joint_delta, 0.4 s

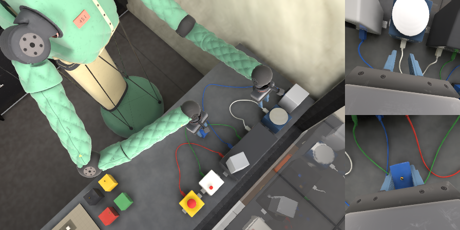R joints 31 33 -55 108 26 -90 68, 709 -132 59, 33 -7 -94, -22 -98 0, 39. L joints 34 10 -24 81 21 -88 3, 922 116 102, 31 -11 -94, -34 -94 0, 33. Torso joints 901. Base. Camera 825 -440 1336, -22 24 -95, 89 44 -9

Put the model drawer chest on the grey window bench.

R497499499495497506499490 L500500500499500500500500 B500500500
